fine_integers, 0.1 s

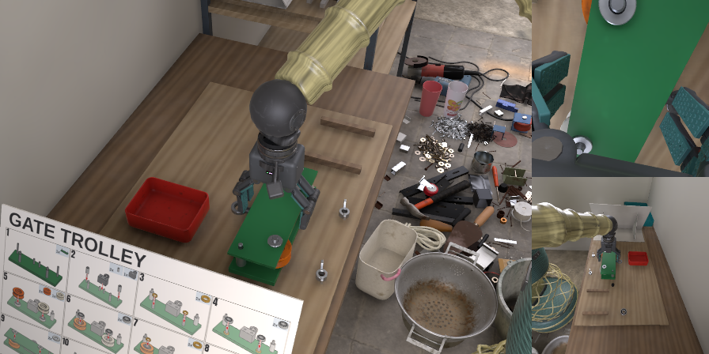R 622 76 68, -1 0 -100, 98 18 -1, 102. Camera 287 699 875, 35 -61 -72, -86 -50 1
62187,7595,6813,-20091,-24100,77,10170

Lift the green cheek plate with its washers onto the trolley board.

62201,7570,6595,-20094,-24118,54,10169
